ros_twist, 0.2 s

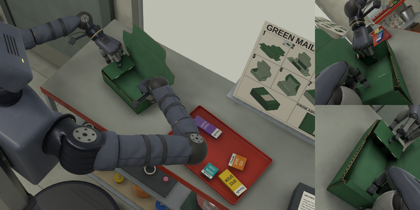R 517 -108 30, 16 -12 -98, 30 95 -6, 4, tips 14 28 125, 17 50 121, 6 44 56, -10 43 56, -22 42 51. L 553 92 65, -2 -36 -93, 3 93 -36, 22, tips 16 -21 124, 16 -73 125, 6 -44 72, -10 -40 64, -21 -39 57. Base. Camera -230 -676 1370, 46 32 -83, 58 -81 1

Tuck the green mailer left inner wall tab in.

right_twist: {linear: {x: 0.000, y: 0.000, z: 0.000}, angular: {x: 0.00, y: 0.00, z: 0.00}}
right_gripper: {position: 0.000}
right_thumb: {thumb_x: 0.000, thumb_y: 0.000, thumb_z: 0.000}
right_index: {index_x: 0.000, index_y: 0.000, index_z: 0.000}
right_middle: {middle_x: 0.000, middle_y: 0.000, middle_z: 0.000}
right_ring: {ring_x: 0.000, ring_y: 0.000, ring_z: 0.000}
right_little: {little_x: 0.000, little_y: 0.000, little_z: 0.000}
left_twist: {linear: {x: 0.009, y: -0.011, z: 0.000}, angular: {x: 0.01, y: -0.02, z: 0.02}}
left_gripper: {position: 0.029}
left_thumb: {thumb_x: -0.010, thumb_y: 0.145, thumb_z: 0.037}
left_index: {index_x: -0.019, index_y: -0.131, index_z: 0.031}
left_middle: {middle_x: 0.000, middle_y: 0.000, middle_z: 0.014}
left_ring: {ring_x: 0.000, ring_y: 0.000, ring_z: 0.014}
left_little: {little_x: -0.005, little_y: 0.000, little_z: 0.014}
cmd_vel: {linear: {x: 0.000, y: 0.000}, angular: {z: 0.00}}
